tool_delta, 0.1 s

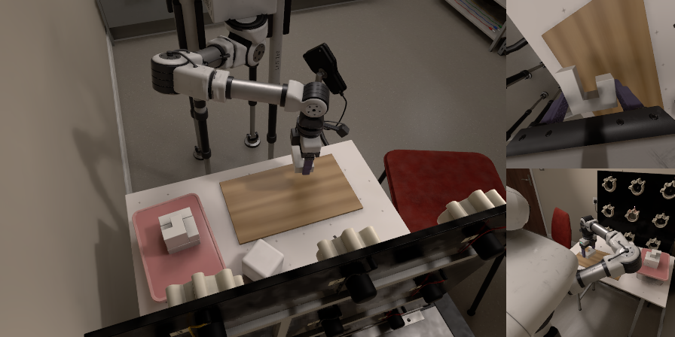R 152 806 640, 1 100 1, 7 0 -100, 78. Base. Camera 902, 1 80 60, 100 -1 0

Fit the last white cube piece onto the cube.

R498502453501499501489 B500500500
